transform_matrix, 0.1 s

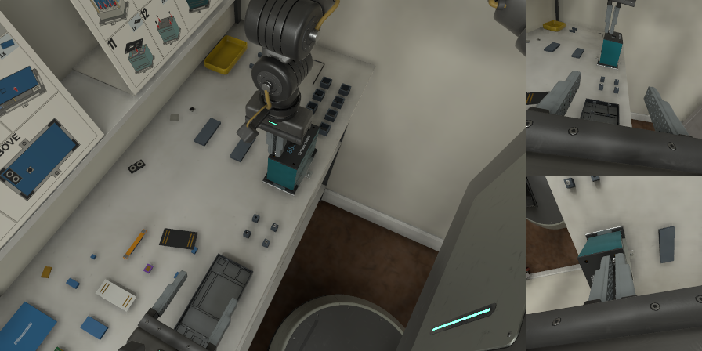R 442 -167 982, -1 0 -100, 99 13 -1, 6. L 381 135 983, 12 -98 -14, -99 -12 0, 84. Base. Camera 239 205 1585, 27 -43 -86, -83 -56 2
right matrix: -0.125 0.992 -0.008 0.442 0.992 0.125 0.002 -0.167 0.003 -0.007 -1.000 0.982; gripper: 0.006
left matrix: 0.020 -0.993 0.116 0.381 -0.135 -0.117 -0.984 0.135 0.991 0.004 -0.137 0.983; gripper: 0.084
base: 0.000 0.000 0.000

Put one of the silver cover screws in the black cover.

right matrix: -0.126 0.992 -0.005 0.443 0.992 0.126 0.000 -0.169 0.001 -0.005 -1.000 0.978; gripper: 0.000
left matrix: 0.020 -0.993 0.116 0.382 -0.135 -0.117 -0.984 0.135 0.991 0.004 -0.136 0.983
